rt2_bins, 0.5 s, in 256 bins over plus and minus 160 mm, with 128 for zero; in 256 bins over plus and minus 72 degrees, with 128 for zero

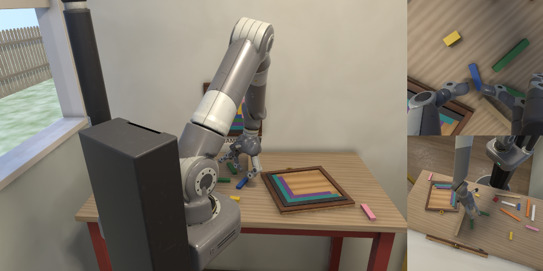R 524 163 910, -12 11 -99, 21 97 8, 21, tips 0 -24 158, 30 121 161, 0 21 161, -30 123 159. Base. Camera -383 -481 1573, 66 63 -40, 67 -74 -6

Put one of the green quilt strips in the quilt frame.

0 99 204 115 128 128 63 218 128 128 128 128 129 128 128 128 128 128 128 128 128 128 128
